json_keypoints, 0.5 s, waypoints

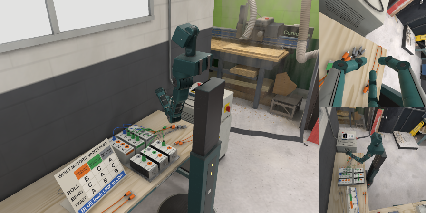R 375 -313 231, -41 -56 -72, -91 23 34, 33, tips 0 -25 153, 21 12 153, -22 12 153. Base. Camera -713 1184 1252, 56 -67 -48, -78 -63 -2
{"arm": {"points": [424.7, -245.3, 317.2, 399.3, -318.8, 222.0, 351.3, -306.8, 240.2], "thumb": [0.0, -24.8, 152.5], "index": [21.0, 12.1, 153.1], "middle": [-21.5, 12.4, 152.8]}, "base": [0.0, 0.0, 0.000]}

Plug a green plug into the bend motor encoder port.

{"arm": {"points": [422.0, -251.8, 188.7, 399.8, -319.4, 88.5, 351.2, -308.4, 105.8], "thumb": [0.0, -24.4, 152.5], "index": [20.4, 12.2, 153.0], "middle": [-21.4, 12.8, 152.7]}, "base": [-0.1, 0.0, 0.000]}
